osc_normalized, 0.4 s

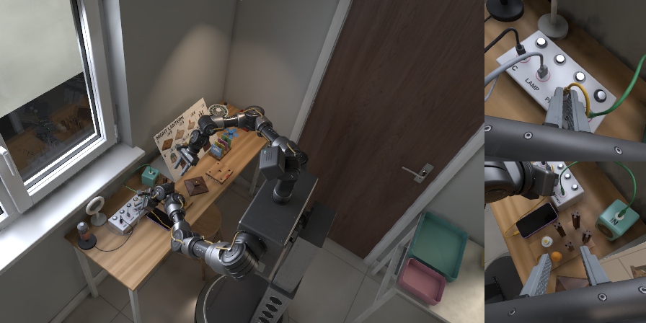R 595 -180 195, 21 50 -84, 92 -40 -1, 45. L 687 49 71, 58 29 -76, 45 -89 0, 9. Base. Camera -43 867 1744, 19 -63 -76, -88 -46 15

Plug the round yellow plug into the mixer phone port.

[0.000, 0.000, 0.000, 0.000, 0.000, 0.000, 0.18, -0.005, -0.004, -0.020, 0.000, 0.000, 0.000, 0.92, 0.000, 0.000, 0.000]
